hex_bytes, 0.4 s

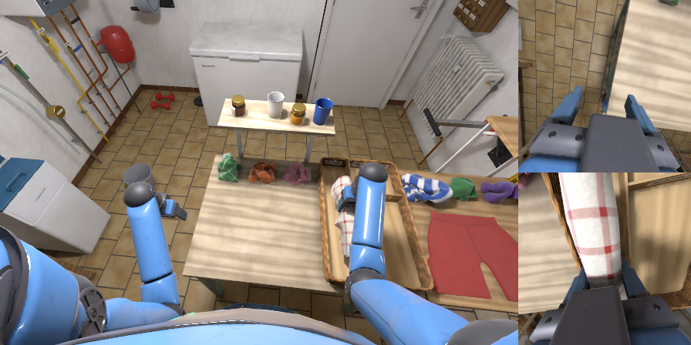R 340 775 389, 0 100 0, 100 0 -10, 57. L -313 744 348, 3 98 21, 99 0 -10, 80. Base. Head 6 54. Camera 918, 0 81 58, 100 0 0

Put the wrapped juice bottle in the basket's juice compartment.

8008008008008008007C6800800800800800800257800800800800800
